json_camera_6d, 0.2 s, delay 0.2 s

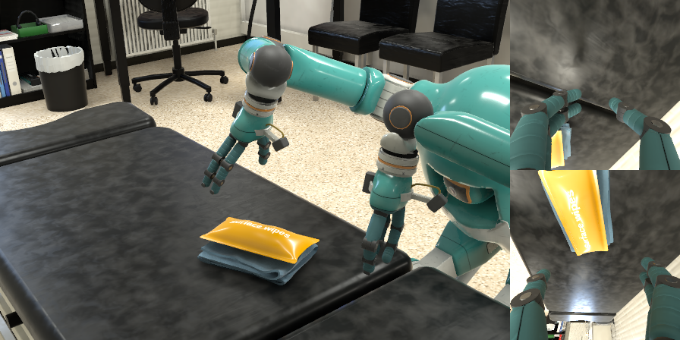R -32 1 1228, -25 76 61, -66 33 -68, 126, tips 0 -75 146, 12 74 146, -12 74 147. L 190 138 1009, -14 93 33, -47 23 -85, 39, tips 0 29 146, 12 -27 147, -12 -27 147. Camera 693, -4 -91 -40
{"right": {"position": [-0.032, 0.001, 1.228], "rotation": [0.711, 0.569, -0.414, -0.657, 0.326, -0.680], "gripper": 0.126, "thumb": [0.000, -0.075, 0.146], "index": [0.012, 0.074, 0.146], "middle": [-0.012, 0.074, 0.147]}, "left": {"position": [0.190, 0.138, 1.009], "rotation": [0.870, 0.275, -0.410, -0.473, 0.226, -0.852], "gripper": 0.039, "thumb": [0.000, 0.029, 0.146], "index": [0.012, -0.027, 0.147], "middle": [-0.012, -0.027, 0.147]}}

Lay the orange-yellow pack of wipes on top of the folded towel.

{"done": true}
